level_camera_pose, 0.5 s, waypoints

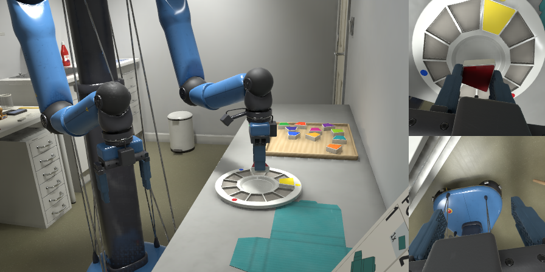R -211 386 767, 0 100 0, -83 0 -55, 94. L 127 396 908, 0 100 0, -6 0 -100, 40. Camera 474, -2 32 95, 100 6 0
R447597442500600500417500445094 L532599477500600500494500400040

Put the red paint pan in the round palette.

R447596442 L521599464500600500445500416034
